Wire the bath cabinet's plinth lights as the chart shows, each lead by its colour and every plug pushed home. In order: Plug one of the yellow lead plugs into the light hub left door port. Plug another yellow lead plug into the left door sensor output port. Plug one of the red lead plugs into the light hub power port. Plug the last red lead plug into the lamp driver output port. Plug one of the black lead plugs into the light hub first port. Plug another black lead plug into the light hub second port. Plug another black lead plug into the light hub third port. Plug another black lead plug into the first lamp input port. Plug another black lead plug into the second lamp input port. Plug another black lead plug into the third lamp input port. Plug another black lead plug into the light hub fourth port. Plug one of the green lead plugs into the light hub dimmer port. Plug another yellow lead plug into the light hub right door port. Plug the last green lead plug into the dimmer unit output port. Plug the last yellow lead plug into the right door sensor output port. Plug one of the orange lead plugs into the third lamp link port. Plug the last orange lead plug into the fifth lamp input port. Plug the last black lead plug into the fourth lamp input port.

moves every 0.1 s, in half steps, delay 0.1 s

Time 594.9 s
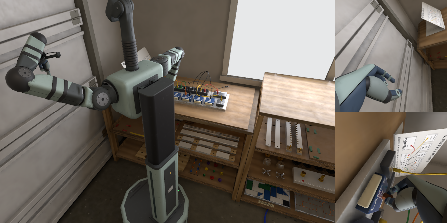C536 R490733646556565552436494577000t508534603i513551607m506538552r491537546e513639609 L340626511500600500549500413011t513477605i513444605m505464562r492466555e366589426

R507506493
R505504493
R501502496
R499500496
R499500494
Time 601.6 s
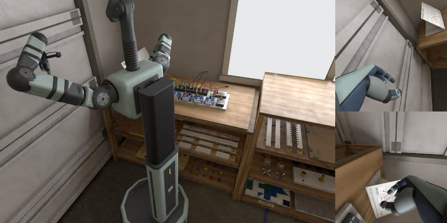C536 R443706623522573565412487545011t512522604i513556605m505536562r492534555e492618614 L341625511500600500549500413011t513477605i513444605m505464562r492466555e366589426

R494488501498494500500
R496486502498494500500e437446484
R501488504498494500500
R502494500498494498500e365436451
R502490502500494500500e335444424
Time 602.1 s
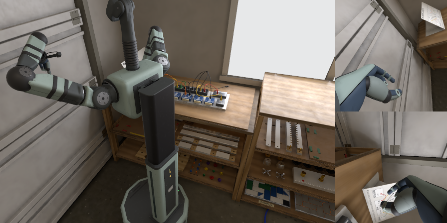C536 R442703624519574565409487540011t512522604i513556605m505536562r492534555e477604610 L341625511500600500549500413011t513477605i513444605m505464562r492466555e366589426

R495472511502494500500e351452408
R495444521499496494500e446432428
R502426528498498484500e525412442
R514420530495500480500
R516416532495502478500
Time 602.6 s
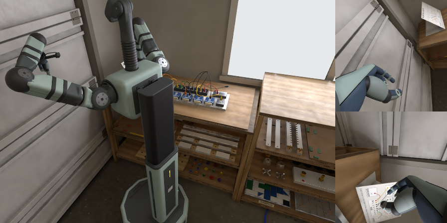C536 R440691629522573565407495537011t512522604i513556605m505537562r492534555e454587591 L340626511500600500549500413011t513477605i513444605m505464562r492466555e366589426

R512416535497510480500
R511422535498520482500
R516422532498526484500
R526422531500530484500
R534426530500530484500
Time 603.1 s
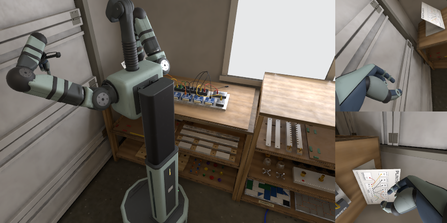C536 R445669638543570557414511550011t512522604i513556605m505537562r492534555e458570570 L340626511500600500549500413011t513477605i513444605m505464562r492466555e366590426

R538426527498532486500e487486449
R537432523501532492500
R533436520503532496500
R532440516504532499500
R532442512504534499500
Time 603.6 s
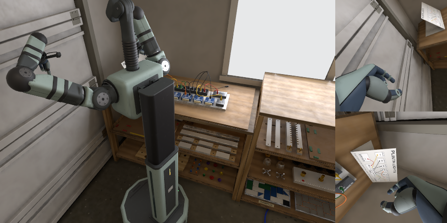C536 R455651644563565542434517573011t512522604i513556605m505537562r492534555e456566557 L341625511500600500549500413011t513477605i513444605m505464562r492466555e366589426

R534448510504532499500
R531454508504528499500
R527464505502522500500
R520476501502516500500
R512488500502510500500
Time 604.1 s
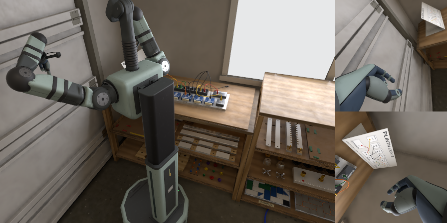C536 R462639645572564527454515588011t512522604i513556605m505537562r492534555e455565553 L340625511500600500549500413011t513477605i513444605m505464562r492466555e366589426

hold
R502500500500500500500
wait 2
R504500499
R506500501
R506502503
